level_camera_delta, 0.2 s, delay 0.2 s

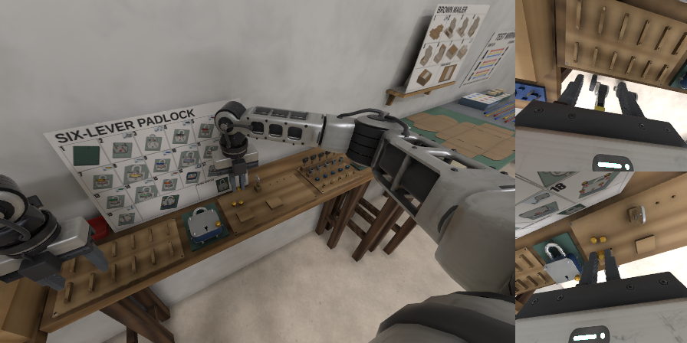R -57 395 407, 0 100 0, 93 0 36, 14. L -345 396 164, 0 100 0, 88 0 48, 61. Base. Camera 488, 0 64 77, 100 0 0

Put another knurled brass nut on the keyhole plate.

R408510445500431501487 L500500500 B500500500
